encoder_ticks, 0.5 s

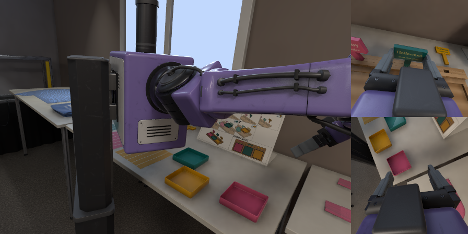R joints 128 70 45 98 -12 -88 -61, 470 -278 246, -11 63 -77, 99 17 0, 94. L joints 112 145 46 110 -35 3 -84, 322 656 96, 85 40 -34, 43 -90 0, 79. Torso joints 786. Base. Camera -112 -601 473, 40 87 -29, 92 -40 8
3509,2840,2557,3169,1908,1046,1355,94,3325,3696,2576,3298,1645,2080,1091,79,786,0,0,2048

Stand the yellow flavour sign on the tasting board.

3509,2841,2557,3168,1908,1046,1355,94,3325,3696,2576,3299,1645,2081,1090,94,786,0,0,2048
